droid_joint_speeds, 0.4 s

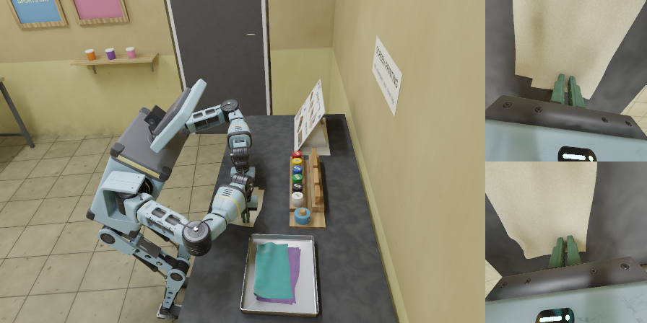R joints 115 31 -82 104 83 -95 -19, 499 -116 15, 0 0 -100, 100 2 0, 7. L joints 134 27 -105 109 -85 77 -9, 469 86 15, 1 0 -100, -100 -2 -1, 8. Torso joints 309. Base. Camera 719 -1202 1112, -15 80 -58, 99 13 -9

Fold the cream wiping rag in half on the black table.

[0.00, -0.03, 0.00, -0.01, -0.01, 0.00, -0.07, 0.92, 0.01, 0.04, 0.00, 0.11, -0.02, -0.01, 0.16, 0.92, 0.000, 0.000, 0.000, 0.000]
